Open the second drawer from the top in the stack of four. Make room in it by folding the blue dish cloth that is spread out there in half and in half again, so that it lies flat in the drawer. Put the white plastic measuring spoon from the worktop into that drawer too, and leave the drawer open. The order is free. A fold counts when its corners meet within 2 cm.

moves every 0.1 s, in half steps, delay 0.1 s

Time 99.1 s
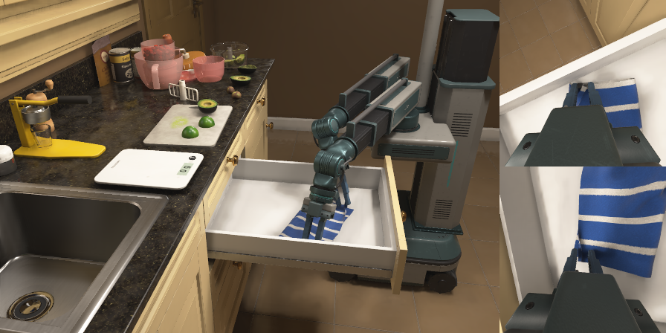C529 R571695538524587457420542542020e569640587 L535696483475588460415499552020e564640528

R493432546452504492500 L500454515475484520500
R489436574455508504500 L499470518487474515500
R485442594459510513500 L495488524499466512500
R481446607463512519500 L495496526505462510500
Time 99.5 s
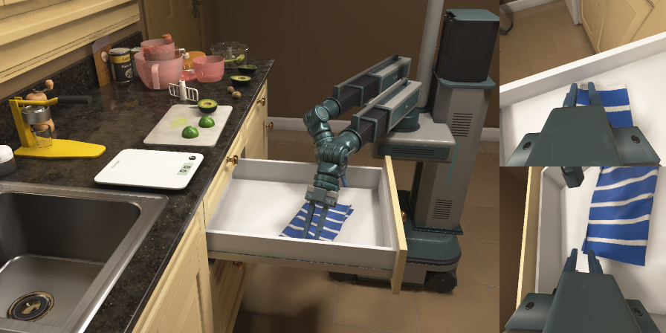C529 R569683547526569432423558528020e568640610 L535688485470577443409496542020e569640541

R479450617467514520500 L494498527507460510500
R477462622477514521500 L495498526505458512500
R476480626488516521500 L495496526504454514500
R475510624507518521500 L494496527502452513500
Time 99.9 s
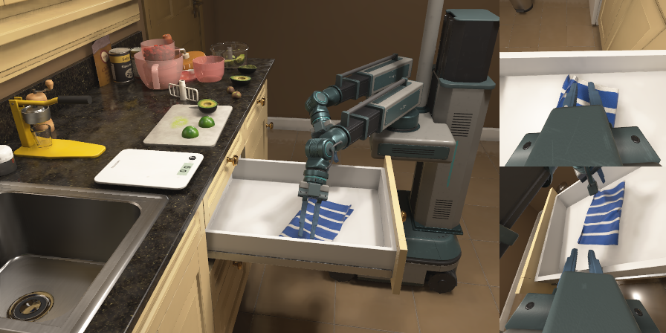C529 R564673572511553416418552523020e576640642 L534688490481577439402487514020e562640547

R471540621524518519500 L494496527502452513500
R470564612539518517500 L493496523500454515500
R469574608550520514500 L494494521498456514500
R469580606559522513500 L493492523498456514500
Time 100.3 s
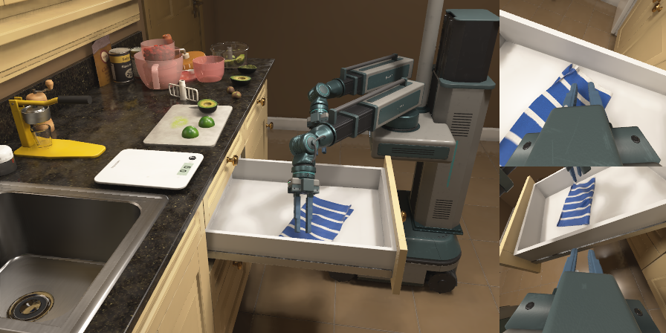C529 R558680597492565424415536539020e583640661 L533688496496576436405478479020e553640553

R470574602565522513500 L493492523496458513500
R475554580555518510500 L495492517497468512500
R481532557541512508500 L499494512498478508500
R491514531524508503500 L500496508499488504500
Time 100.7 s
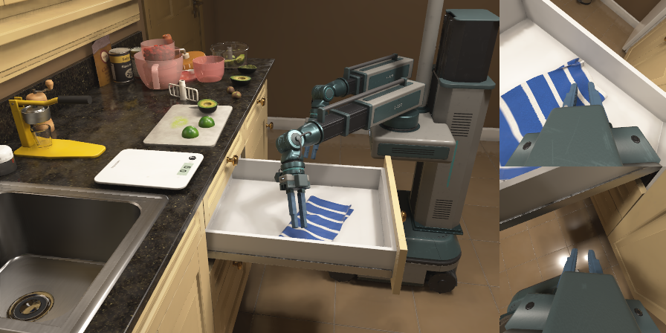C529 R552695617476587458421507560020e586640660 L531687500508575434417468454020e545640557

hold
hold
hold
hold
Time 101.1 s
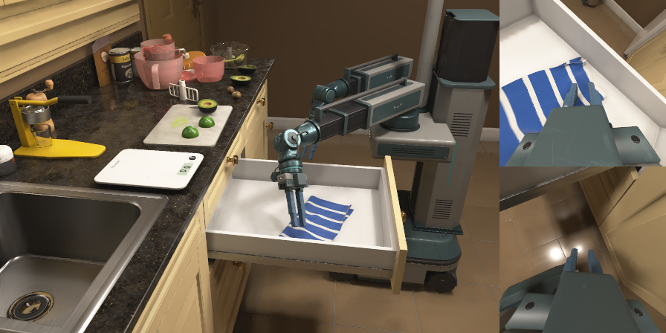C529 R550697621474591468423500563020e586640658 L531687501510575435420467450020e544640557

R499498502
hold
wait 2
R502494501 L502492501
R502482501e502486501 L502482501e500486500
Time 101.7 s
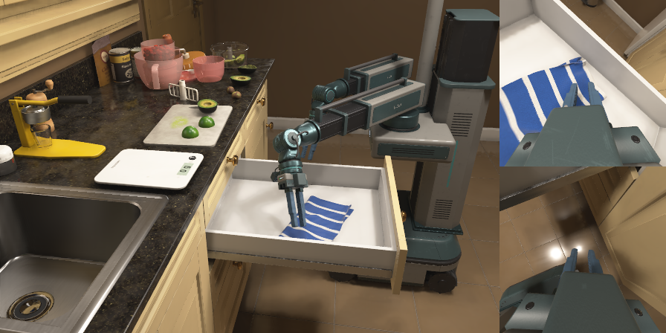C529 R550697621474591468423500563020e586640658 L531687501510575435420467450020e544640557

R500472500e500476500 L500472500e500476500
R500472500e500476500 L499472502e498476499
L501484502
hold
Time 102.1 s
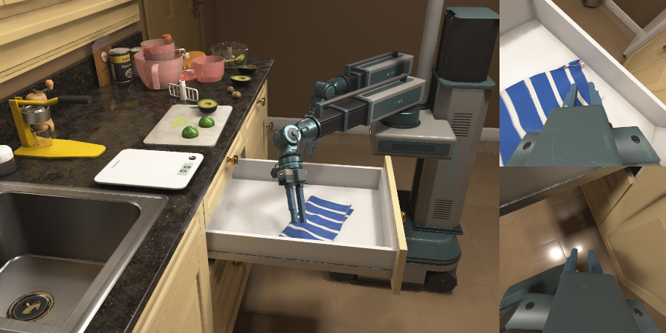C529 R550693621474591468423500563020e586636658 L531683501510575434420467450020e543636557

hold
L500496500
R501496502
L501496498499498502505
L501498490499490510500
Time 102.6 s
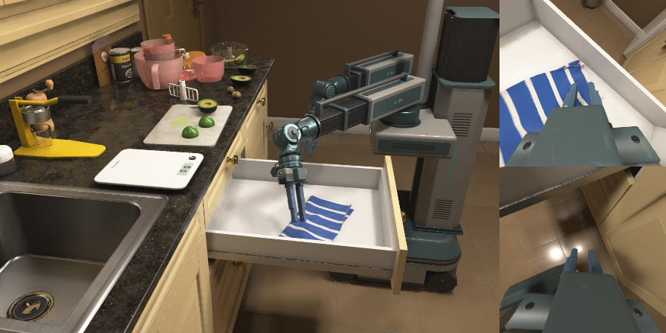C529 R550692621474591468423500563020e586635658 L531682501510575434420467450020e543635557

L498504479501480519500
L496526472516474523500
L496546472535474525500
L498554477546476522500
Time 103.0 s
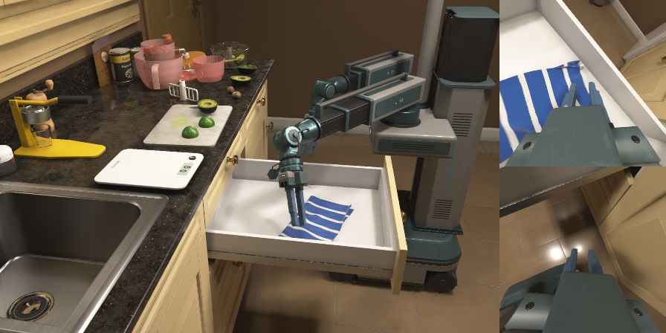C529 R550692621474591468423500563020e586635658 L530685497509579439432461439025e543635551

L500550485553478519500
L500542494556480516500
L501528498554484514500
L500516500547486510500
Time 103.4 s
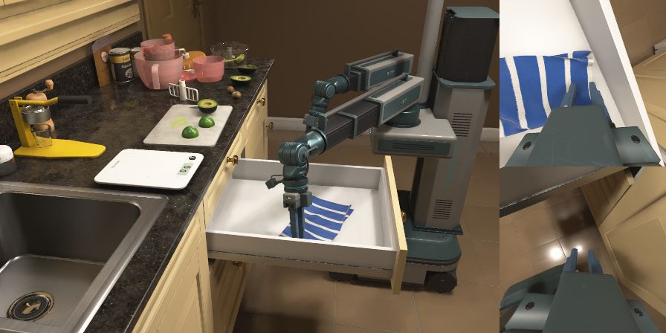C529 R550692621474591468423500563020e586635658 L530696493504596473448479417025e543635528

L504504501536490506500
L511500497520494504500
L522496490
L532496484
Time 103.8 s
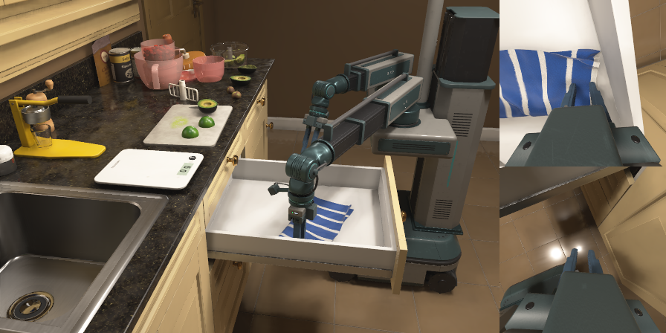C529 R550692621474591468423500563020e586635658 L531698492500600500456499410025e545635512

L540496478
L543496475
L543496475
L535496481
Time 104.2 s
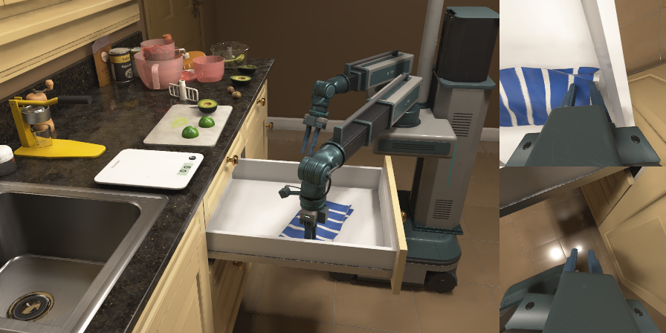C529 R550692621474591468423500563020e586635658 L538698488499600500456500410025e552635509

L524496488498500499500
L512496493488500497500
L504494499474500495500
L499488502464500494500
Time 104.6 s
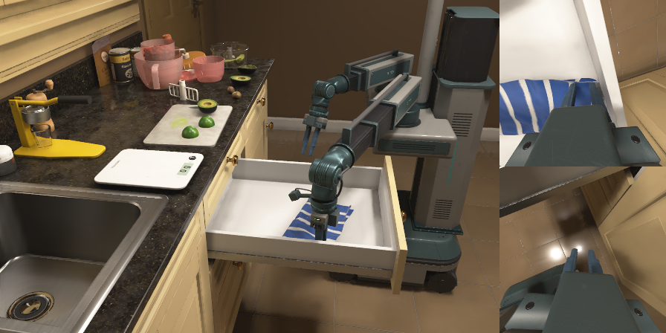C529 R550692621474591468423500563020e586635658 L543698485500600497456497410025e556635508

L501482502462500495500
L499476502460500495500
L499470502460500495500
L499466502462500495500
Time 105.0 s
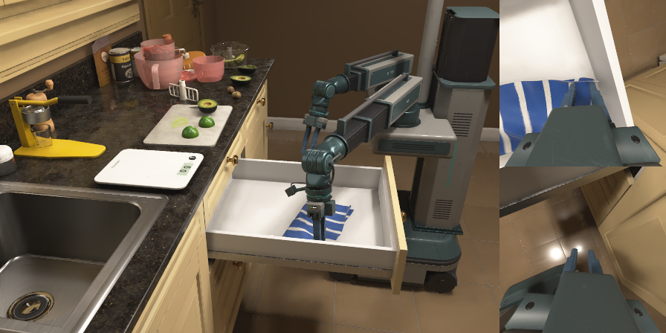C529 R550692621474591468423500563020e586635658 L543695485505595471455476414025e555635523

L500466500468500497500
L500478500480500496500
hold
L502496501
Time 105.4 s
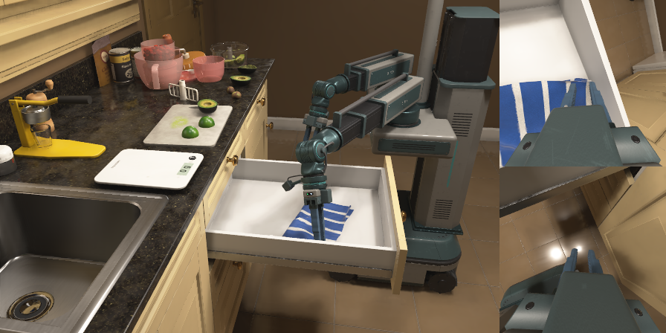C529 R550692621474591468423500563020e586635658 L543690485508587451454459421025e554635535

hold
L502496501500502500495
L498498499502512494500
L494498500502526486500
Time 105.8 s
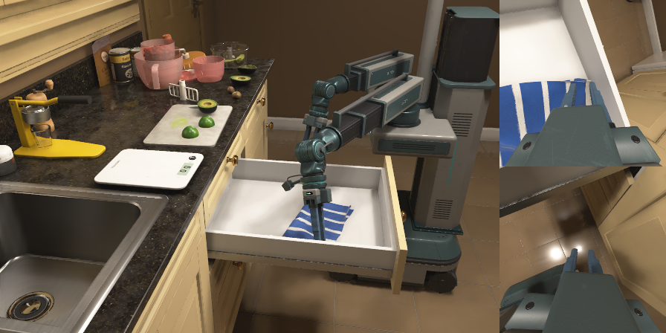C529 R550692621474591468423500563020e586635658 L543690485508586450453459422025e554635535

L490500499505540476500
L486500498506550473500
L484500497506554471500
L482500499507556469500
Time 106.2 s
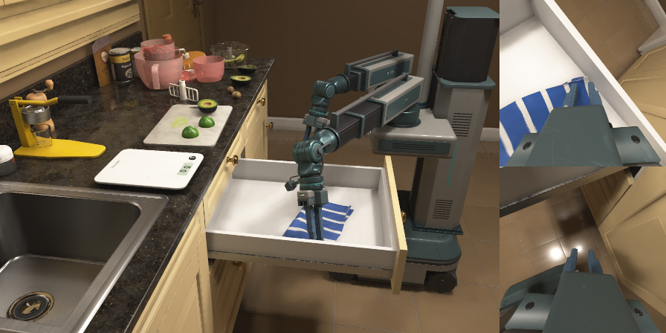C529 R550692621474591468423500563020e586635658 L541690484507587452425473440020e552635533

L480502498509556469500
L480502498511556470500
L482506497514554473500
L486512498520552475500
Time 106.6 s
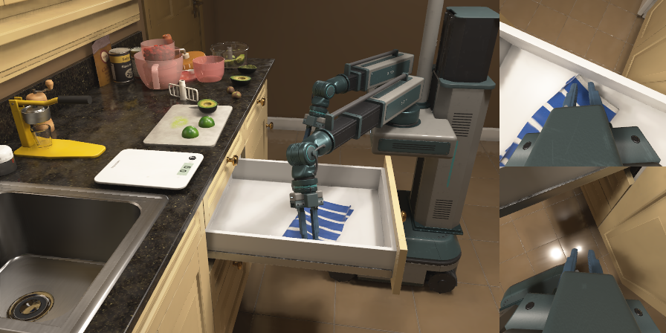C529 R550692621474591468423500563020e586635658 L536691484508589455403495475020e548635531

L492520498529550477500
L499522498539548482500
L503522497544544486500
L502514499543540488500
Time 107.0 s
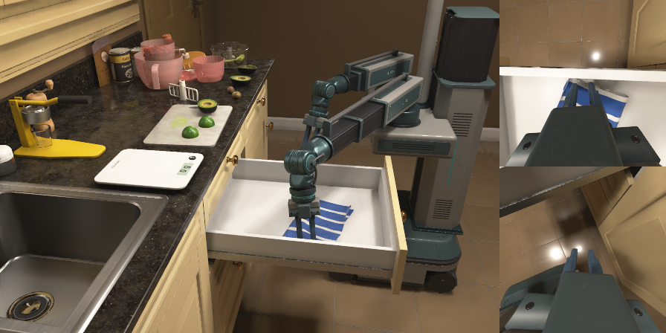C529 R550692621474591468423500563020e586635658 L535696483508596475401511512020e545635520

L502508499536532492500
L502502501524524497500
L502498501513512499500
hold
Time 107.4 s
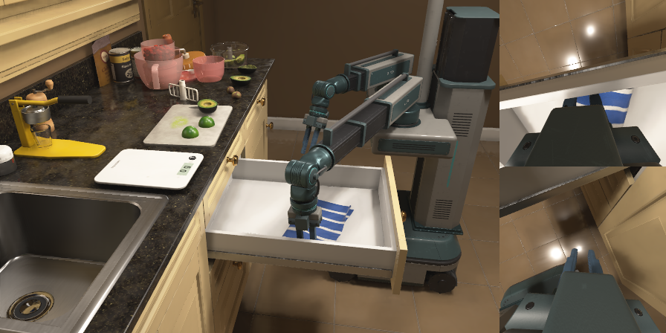C529 R550692621474591468423500563020e586635658 L535698483509599496407510536020e544635506

hold
hold
R502500501 L502498501
R502502501 L500502500
R500504500 L500504500
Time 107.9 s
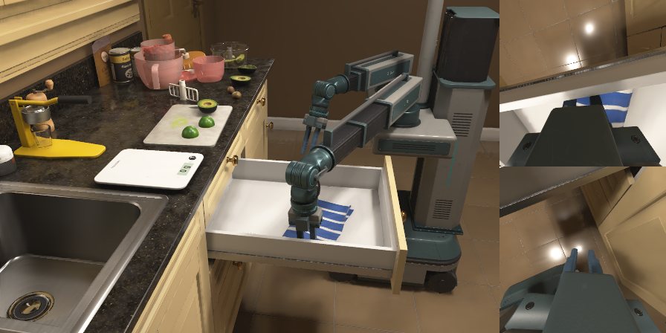C529 R550693621474591468423500563020e586635658 L535698482509600496407510536020e544635505

hold
hold
hold
R501498502 L502498501501500498528
hold
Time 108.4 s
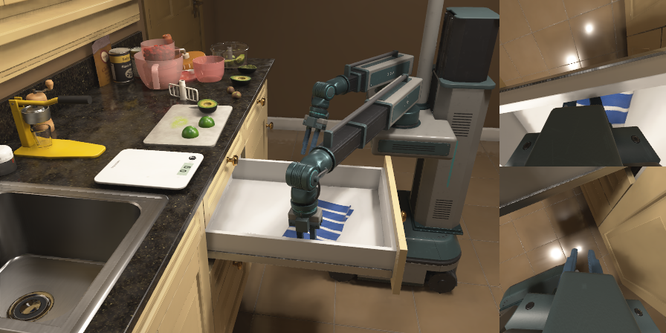C529 R550693621474591468423500563020e586636658 L535699482509600497407510536020e544636504

hold
L502498501498500499500
hold
L498498501
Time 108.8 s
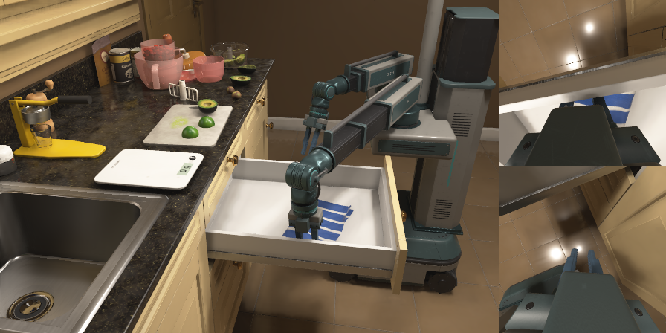C529 R550693621474591468423500563020e586636658 L536699482509599497407510536036e544636504

hold
hold
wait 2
L498498501485500500500
L498492501468502501500
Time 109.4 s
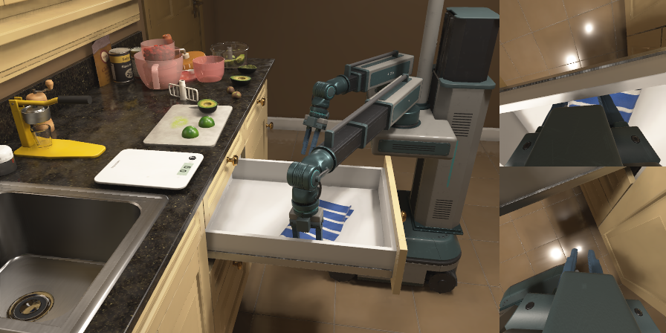C529 R550693621474591468423500563020e586636658 L536699482509600497407509536048e544636504

L498482501451502503500
L499466504441502504500
L509454519444504500500
L522456540457504496500
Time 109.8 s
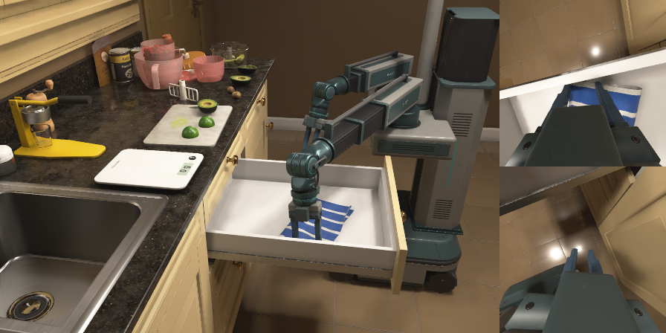C529 R550694621474591468423500563020e586636658 L535696483506594467407517533048e547636522

L538474571481504486500
L554492601501502475472
L562500616513502470500
L564500616515500471500
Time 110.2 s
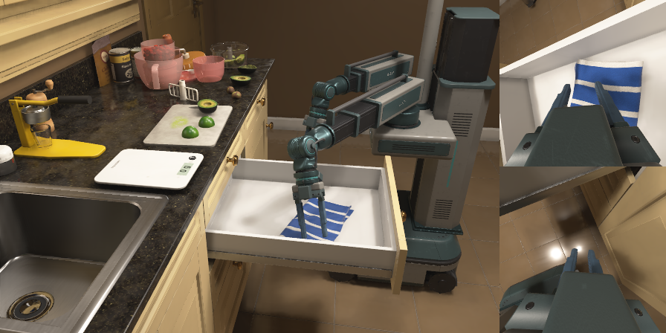C529 R550693621474591468423500563020e586636658 L543691497513587452411532532048e551636544

L564498618517500471500
L563498620519500472500
L562496618520500473500
L561492613520502473500
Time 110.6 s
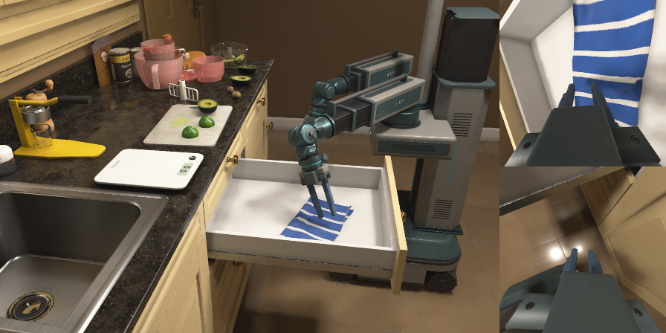C529 R550693621474591468423500563020e586636658 L556691521531587462419545537024e555636562

L549492591519500478500
L534494564515500485500
L517496534
L507496512
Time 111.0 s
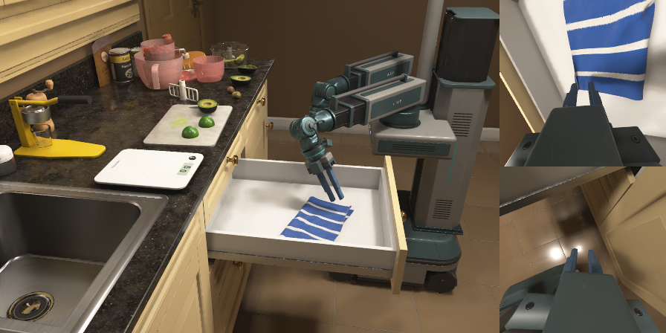C529 R550693621474591468423500563020e586636658 L566690541544585472427552544020e558636573

hold
hold
hold
L501504502503500505500
L504512501507500512500
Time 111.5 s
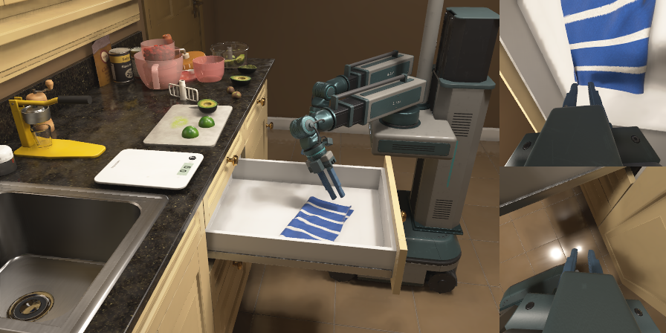C529 R550693621474591468423500563020e586636658 L566690542545585473427552544020e558636574

L506520500511500518500
L506524500516500523500
L506524500517500528500
L506522500516500530500
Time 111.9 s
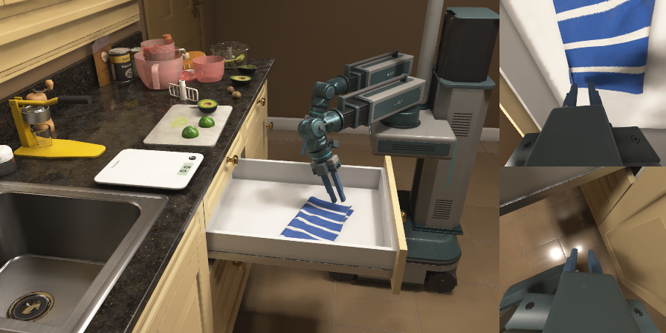C529 R550693621474591468423500563020e586636658 L567694542534592480421539548020e565636570

L506516502516500530500
L506512502517500528500
L504506499514500523500
L504502499510500515521
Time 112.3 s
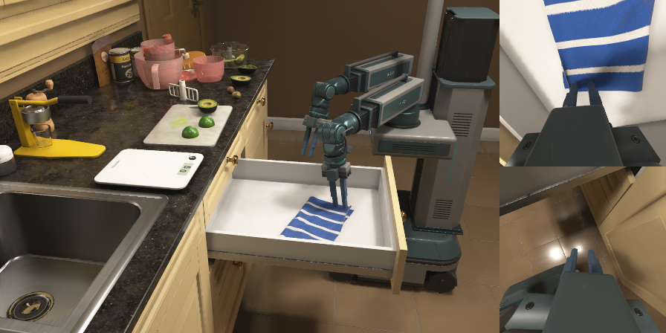C529 R550693621474591468423500563020e586636658 L568698542513599492416515551020e576636565

L507500498504500507500
L509498496
L512498495
L512498495
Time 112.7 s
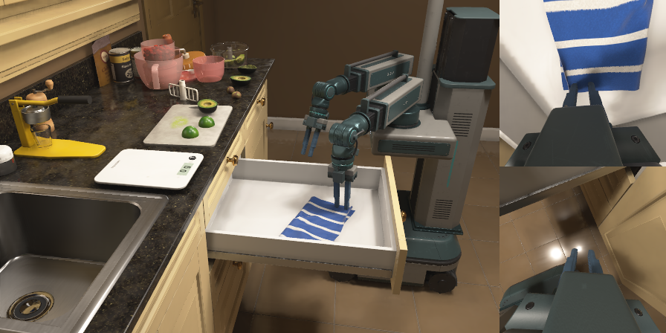C529 R550693621474591468423500563020e586636658 L569699541505600497415506552020e581636562

R500498500 L507498498
hold
L502498499
hold
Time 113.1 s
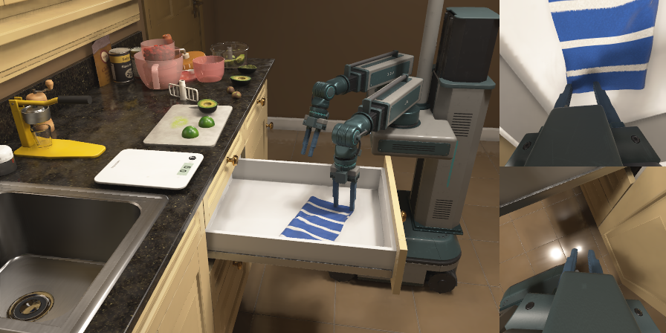C529 R550693621474591468423500563020e586636658 L571699541505600497415505552041e582636562

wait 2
L502500499510500507500
L502498499524500517500
L502492499531500522500
L502484501535500525500
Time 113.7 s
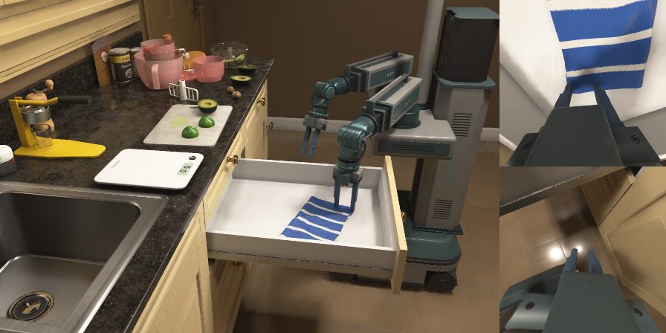C529 R550693621474591468423500563020e586636658 L571699541498600506415495552041e586636557

L502476501536498527500
R501496496498496501500 L501470502534496527500
R501484473485482502500 L499468504532482518500
R500470448472466504500 L497470503531468507500
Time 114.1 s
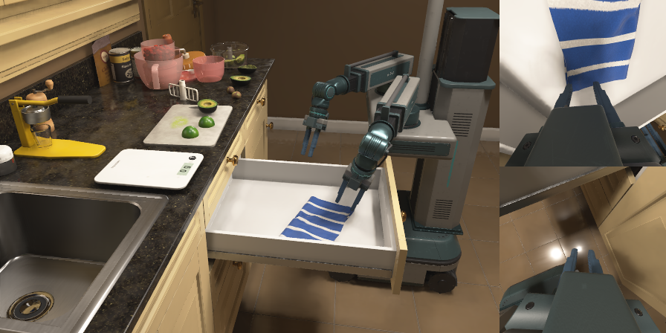C529 R550693621474591467422500562020e586636658 L571695540479593530418467546041e594636544

R500456427463454506500 L498472501532456499500
R502444415458448509510 L498476501529452494489
R500436406455446512500 L498480499526448491500
R499432402458446515500 L499484498525448486500
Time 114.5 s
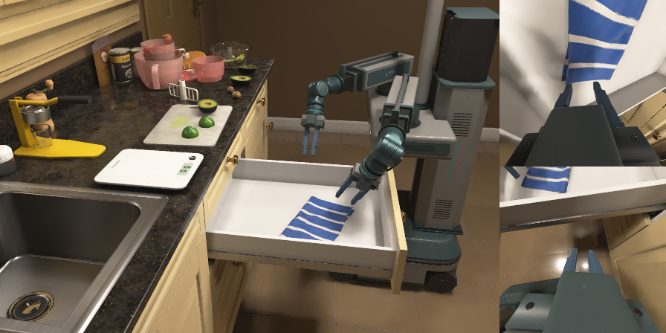C529 R551686606485579440407509535020e580636660 L570690541467585541410459512041e599636538

R499438396465446515500 L501490496521448483500
R501450390473446515500 L501496496518448480500
R501476388487446517500 L502500494514446479500
R500504394501446519500 L502504492512448479500
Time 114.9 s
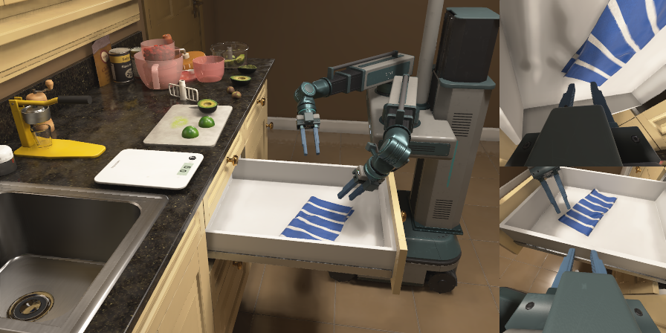C529 R551674584507560420400503494030e566636650 L570688540461582541409471470030e603636537

R501530404515446521500 L504506495512452481500
R500546421523448521500 L502506494509458484500
R501550434527448520500 L502506494506460485500
R499550439530446519500 L504504495506462485500
